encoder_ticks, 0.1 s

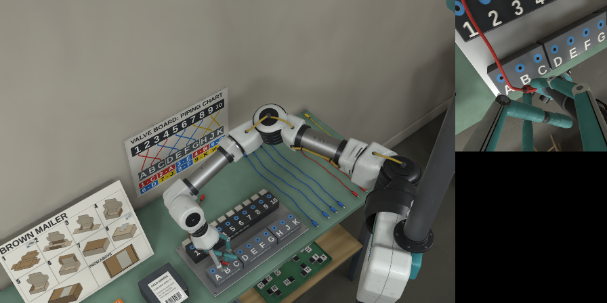R joints 92 20 -112 78 -72 85 51, 463 -44 98, -33 -11 -94, -94 -3 33, 37, tips 0 53 154, 10 0 199, -12 0 200. Torso joints 403. Base. Camera 153 752 1565, 23 -63 -74, -95 -32 -2
3094,2280,768,2939,1225,3016,2630,37,0,53,154,10,0,199,-12,0,200,403,0,0,2048

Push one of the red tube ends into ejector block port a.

3179,2316,738,3162,1060,2871,2923,22,0,53,155,1,-2,197,-4,-2,198,403,0,0,2048
